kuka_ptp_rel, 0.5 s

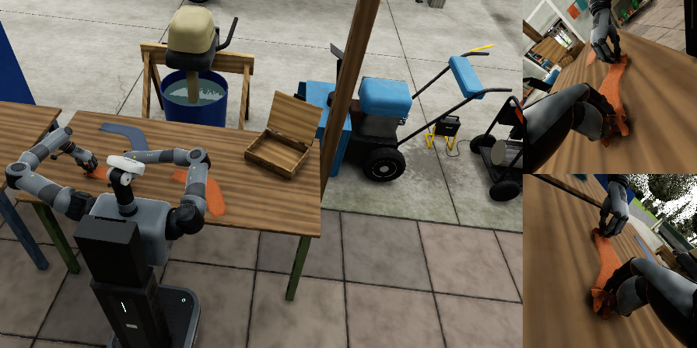R joints 97 19 -86 93 -118 55 -115, 420 223 35, 2 2 -100, 75 66 2, 0, tips 18 44 120, 25 60 124, 6 60 124, -13 55 121. L joints 49 93 -58 87 138 -74 -86, 498 433 35, 0 -3 -100, -13 99 -3, 0, tips 17 -46 120, 25 -61 125, 6 -60 124, -13 -56 121. Torso joints 540. Base. Camera -786 -513 1524, 69 3 -72, 12 -99 7

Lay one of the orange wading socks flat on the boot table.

R: PTP_REL {A1 2.04, A2 2.91, A3 2.25, A4 1.84, A5 3.61, A6 1.61, A7 -2.11}
R: SET_thumb({thumb_x -0.1, thumb_y 1.6, thumb_z -0.6})
L: PTP_REL {A1 1.72, A2 2.06, A3 1.94, A4 1.85, A5 0.48, A6 -2.19, A7 3.06}
L: SET_thumb({thumb_x -0.2, thumb_y -1.2, thumb_z -1.4})
L: SET_index({index_x 0.0, index_y 1.3, index_z -0.5})
L: SET_middle({middle_x 0.0, middle_y 1.5, middle_z -0.5})
L: SET_ring({ring_x 0.1, ring_y 1.0, ring_z 0.0})
